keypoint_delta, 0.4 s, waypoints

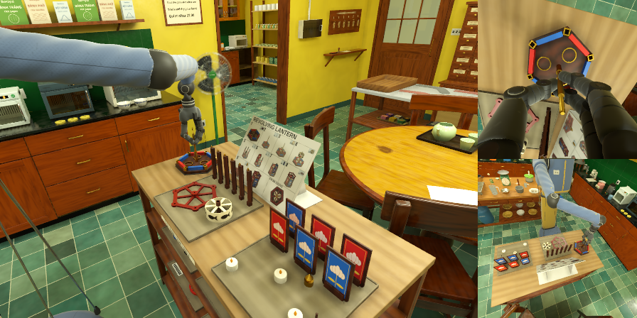R -250 538 1280, 1 100 -1, 73 -1 68, 0, tips 0 -8 175, 15 11 178, -15 2 174. Base. Camera 679, -2 45 89, 100 5 0

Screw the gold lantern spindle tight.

R499501497495500506504500492t500499500i500501500m500501500 B500500500
